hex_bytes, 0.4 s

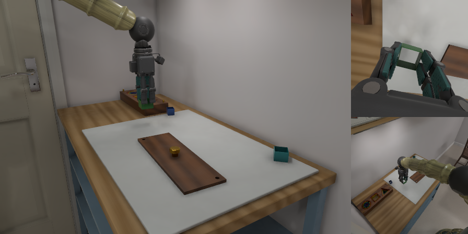R -112 240 939, 0 100 0, 38 0 -92, 44. Base. Camera 358, -1 32 95, 100 2 0

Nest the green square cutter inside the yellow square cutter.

8F13708057F581177DA53800800800
